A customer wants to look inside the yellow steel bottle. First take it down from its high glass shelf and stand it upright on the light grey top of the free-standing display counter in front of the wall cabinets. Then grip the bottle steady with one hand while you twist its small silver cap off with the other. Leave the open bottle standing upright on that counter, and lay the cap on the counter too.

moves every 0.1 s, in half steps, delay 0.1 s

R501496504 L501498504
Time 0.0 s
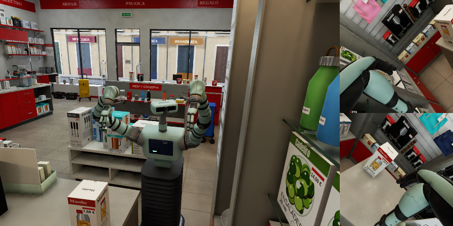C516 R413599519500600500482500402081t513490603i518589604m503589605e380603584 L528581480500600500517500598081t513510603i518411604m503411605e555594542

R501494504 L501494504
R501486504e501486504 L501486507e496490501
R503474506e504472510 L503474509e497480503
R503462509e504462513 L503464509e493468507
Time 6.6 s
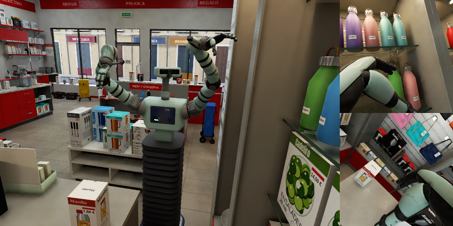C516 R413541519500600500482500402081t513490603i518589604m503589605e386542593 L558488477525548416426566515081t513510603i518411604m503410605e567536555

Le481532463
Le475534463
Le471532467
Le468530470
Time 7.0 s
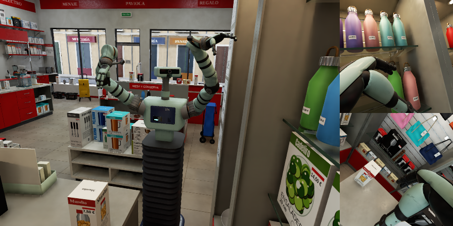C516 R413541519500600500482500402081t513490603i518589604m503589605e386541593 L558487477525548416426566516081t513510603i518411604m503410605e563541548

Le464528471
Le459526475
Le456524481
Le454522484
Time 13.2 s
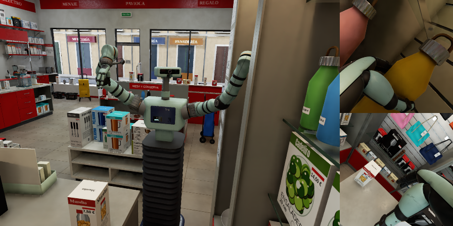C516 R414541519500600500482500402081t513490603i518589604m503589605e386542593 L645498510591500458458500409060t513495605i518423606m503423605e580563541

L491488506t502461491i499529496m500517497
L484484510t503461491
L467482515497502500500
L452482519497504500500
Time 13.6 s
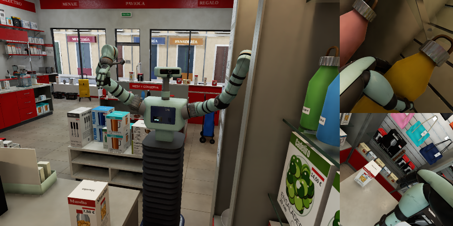C516 R414541519500600500482500402081t513490603i518589604m503589605e386542593 L645497510591500458458500409058t512495605i517424606m503423605e579562541

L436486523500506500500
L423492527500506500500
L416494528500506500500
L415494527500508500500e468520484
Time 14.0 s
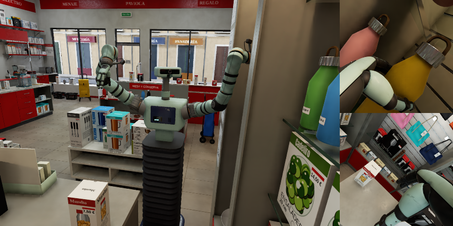C516 R414541519500600500482500402081t513490603i518589604m503589605e386541593 L631495514589500453453500411058t512495605i517425605m503424605e574565537

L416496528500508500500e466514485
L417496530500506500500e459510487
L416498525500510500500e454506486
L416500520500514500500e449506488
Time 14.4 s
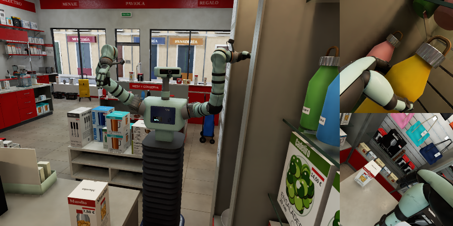C516 R414541519500600500482500402081t513490603i518589604m503589605e386542593 L612495519585500448448500415058t512495605i517425605m503424605e566568534

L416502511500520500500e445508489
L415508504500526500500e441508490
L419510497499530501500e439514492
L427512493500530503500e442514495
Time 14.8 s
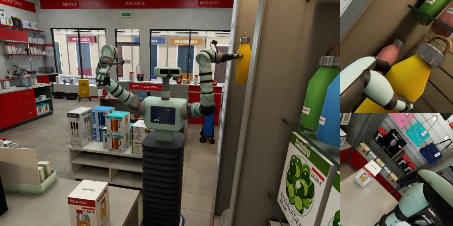C516 R413541519500600500482500402081t513490603i518589604m503589605e386542593 L593497521576499435435500424058t512495605i517425605m503424605e554571531

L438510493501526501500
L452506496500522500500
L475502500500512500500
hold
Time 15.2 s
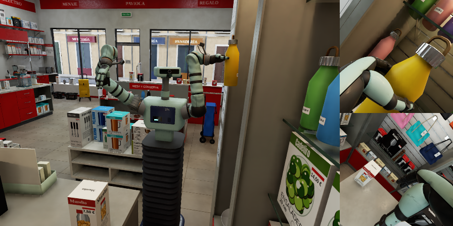C516 R413541519500600500482500402081t513490603i518589604m503589605e385541593 L578499518561500421421500439058t512495605i517425605m503424605e543573531

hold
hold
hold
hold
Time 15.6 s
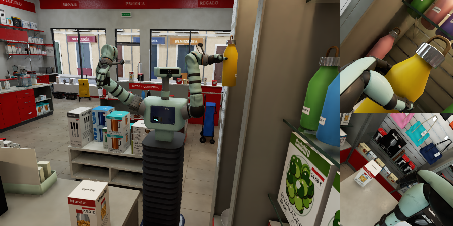C516 R413541519500600500482500402081t513490603i518589604m503589605e385541593 L577500518560500420420500440058t512495605i517425605m503424605e542573531

L482514498500510500500
L463532494500520500500
L449546491500526500500
L441556488501530501500
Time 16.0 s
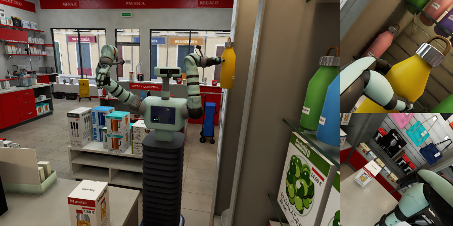C516 R413541519500600500482500402081t513490603i518589604m503589605e385541593 L573504517554500416416500446058t512495605i517425605m503424605e539577530

L435562485503534500500
L435564485503536500500e448562509
L435564485501536501500e450562515
L434564483501536501500e452566519
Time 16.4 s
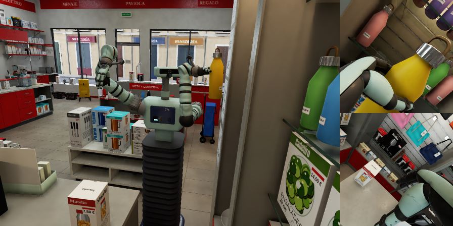C516 R413541519500600500482500402081t513490603i518589604m503589605e386541593 L558518513531500405405501469058t512495605i517425605m503424605e527590531

L434566483503536500500e456568523
R503496503 L435566482503536500500e466568525
L435566482501536501500t505460490i501527496m501515498e484570521
L435564482503536500500e501566516
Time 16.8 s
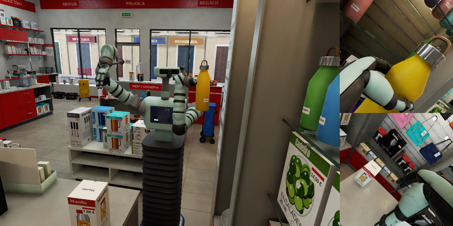C516 R413541519500600500482500402081t513490603i518589604m503589605e386541593 L542533508503501400400501497058t512495605i517425605m503424605e518606536

L435564482503536500500e515564513
L435566479503536500500e524566513
L435566479503538500500e527566516
L437566480503538500500e522568523
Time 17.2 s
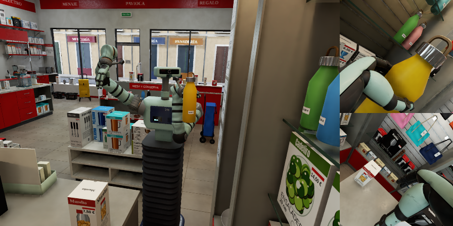C516 R413541519500600500482500402081t513490603i518589604m503589605e386541593 L526549503476502403403501524058t512495605i518425605m504424605e520621539

L435566482503538500500e522566529
L434566480503538500500
L434566480503538500500
L434570483501538499500e546558528
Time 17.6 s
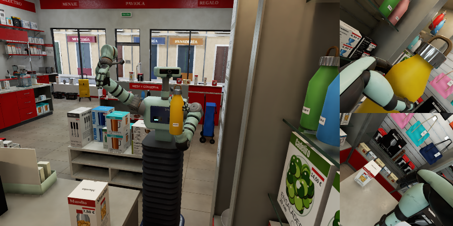C516 R413541519500600500482500402081t513490603i518589604m503589605e386541593 L510564499450504414414500550058t512495605i518425605m504424605e526636545

L435572488500538500500e559554524
R504500501t500502501i500498501m500497500 L438574490500538500500e573544518
R509516497499506501500t500505501i500495501m500495500 L439576492501538499500e577534517
R513534490499512501500t500504501m500495500 L438578493500538497500e572526517
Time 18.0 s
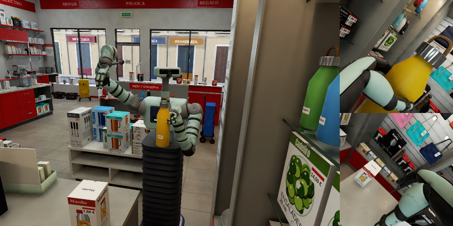C516 R413542519500600500482500402081t513490603i518589604m503589605e386542593 L493581496427504431431500573058t512495605i518425605m504424605e538647551

R516550485500518500500t500506500i500495500m500495500 L438578493500536497500t506460490e566520517
R517562481500522500500t500505500i500496500m500495500 L438578493501536499500e559512512
R517570478500524500500t500510501i500494501m500497500 L436578492501538499500
R519574476500524500500t500501500i500498500m500498500 L436580492500538497500
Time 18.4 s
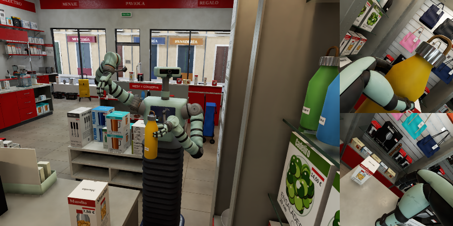C516 R416553515500600500470500405072t513497604i518582605m503582605e384544591 L478598495412505454454500589058t514496605i518425605m504425605e551652555

R522574476500524500500m500499500 L436576492500538497500
R520574478500524500500 L436576492500538497500
R520574478499524499500t500499500 L438578490500538497500e520476475
R520574478499524499500 L438576490499536499500e512468466
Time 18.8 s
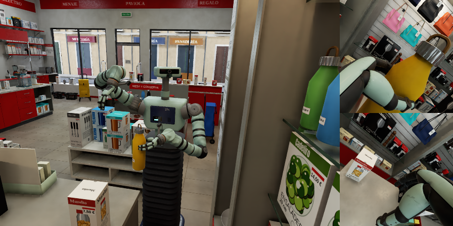C516 R420570509500600500452500412068t513499605i518579605m503580605e385546586 L462617494402507481481500598058t514496605i518425605m504425605e557652555

R520574478500524500500 L441576490500532500500e498466466
R520572478500524500500 L444576491500528497500
R520574478500524500500 L448574492500522497500
R519574479500524500500 L453570492499516499500
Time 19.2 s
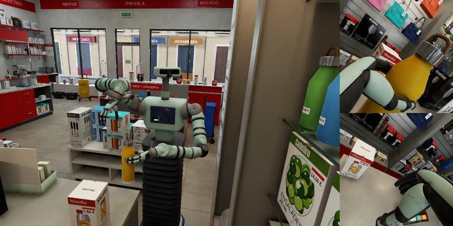C516 R424587504500600500437500423069t513499605i518579605m503580605e390549579 L447634493400507506506500600058t515495605i518425605m503425605e556645548

R517570481499524501500 L459568495499510499500t502460490
R517566481499522501500 L463562497499506499500
R516554485499518499500 L469552497499504499500
R513542490499514499500 L476540498500504497500
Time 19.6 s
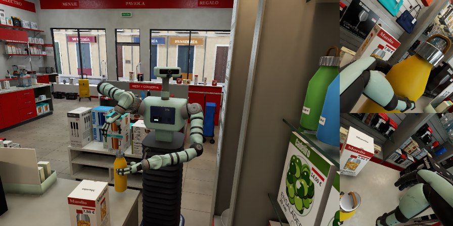C516 R428604498499600500424500436069t513499605i518579605m503580605e397553570 L437650493402507516516500599058t513496605i518425605m503425605e546644547

R509522494499508501500 L489520500
hold
hold
hold
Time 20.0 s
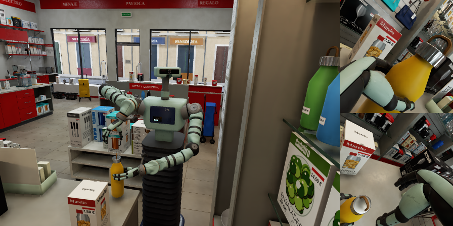C516 R429610496499600500419499441069t513499605i518579605m503580605e400555567 L433656492402508518518500598058t513496605i518425605m503425605e541643547

L503496503
hold
R501496504
R503494506 L503496500
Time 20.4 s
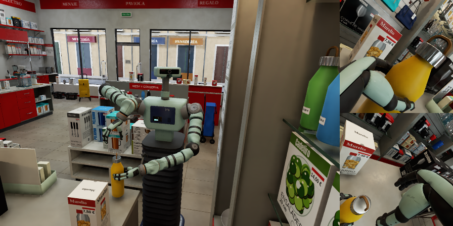C516 R429610496499600500419499441069t513499605i518579605m503580605e400555567 L434656492402508518518500598058t513496605i518425605m503425605e541643547

hold
hold
hold
R506508500500502500500 L503508503
